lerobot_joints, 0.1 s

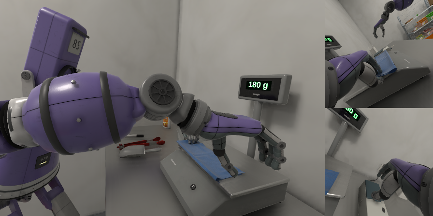R joints 136 18 -91 59 -105 39 -152, 764 -2 1137, 43 19 -88, 80 37 47, 50, tips 15 14 124, 21 79 125, 4 79 125, -12 79 122. L joints 116 79 -81 89 138 -45 -55, 569 328 1022, 32 -34 -88, -61 63 -47, 14, tips 16 -35 123, 21 -61 125, 4 -65 125, -13 -60 122. Torso joints 365. Camera 713 -319 1290, -40 90 -17, 91 41 4
{"right_j1.pos": 135.7, "right_j2.pos": 17.6, "right_j3.pos": -91.0, "right_j4.pos": 58.8, "right_j5.pos": -105.2, "right_j6.pos": 39.2, "right_j7.pos": -152.1, "right_grip.pos": 52, "right_thumb_x.pos": 15.0, "right_thumb_y.pos": 14.1, "right_thumb_z.pos": 124.2, "right_index_x.pos": 21.1, "right_index_y.pos": 78.9, "right_index_z.pos": 125.0, "right_middle_x.pos": 4.1, "right_middle_y.pos": 79.1, "right_middle_z.pos": 125.1, "right_ring_x.pos": -12.4, "right_ring_y.pos": 79.4, "right_ring_z.pos": 121.8, "left_j1.pos": 116.3, "left_j2.pos": 79.1, "left_j3.pos": -81.3, "left_j4.pos": 89.4, "left_j5.pos": 137.6, "left_j6.pos": -45.4, "left_j7.pos": -55.3, "left_grip.pos": 14, "left_thumb_x.pos": 15.6, "left_thumb_y.pos": -34.7, "left_thumb_z.pos": 122.8, "left_index_x.pos": 21.1, "left_index_y.pos": -61.3, "left_index_z.pos": 125.1, "left_middle_x.pos": 4.4, "left_middle_y.pos": -65.2, "left_middle_z.pos": 124.8, "left_ring_x.pos": -12.5, "left_ring_y.pos": -59.8, "left_ring_z.pos": 121.9, "t1.pos": 365.2}

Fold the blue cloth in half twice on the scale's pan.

{"right_j1.pos": 135.7, "right_j2.pos": 17.6, "right_j3.pos": -91.0, "right_j4.pos": 58.8, "right_j5.pos": -105.1, "right_j6.pos": 39.2, "right_j7.pos": -152.2, "right_grip.pos": 52, "right_thumb_x.pos": 15.1, "right_thumb_y.pos": 13.9, "right_thumb_z.pos": 124.2, "right_index_x.pos": 21.0, "right_index_y.pos": 79.0, "right_index_z.pos": 125.0, "right_middle_x.pos": 4.1, "right_middle_y.pos": 79.2, "right_middle_z.pos": 125.1, "right_ring_x.pos": -12.4, "right_ring_y.pos": 79.6, "right_ring_z.pos": 121.8, "left_j1.pos": 116.5, "left_j2.pos": 79.4, "left_j3.pos": -81.1, "left_j4.pos": 89.5, "left_j5.pos": 137.5, "left_j6.pos": -45.8, "left_j7.pos": -55.0, "left_grip.pos": 10, "left_thumb_x.pos": 15.5, "left_thumb_y.pos": -37.9, "left_thumb_z.pos": 122.5, "left_index_x.pos": 21.1, "left_index_y.pos": -57.8, "left_index_z.pos": 124.1, "left_middle_x.pos": 4.4, "left_middle_y.pos": -63.7, "left_middle_z.pos": 124.8, "left_ring_x.pos": -12.5, "left_ring_y.pos": -59.2, "left_ring_z.pos": 121.9, "t1.pos": 365.2}
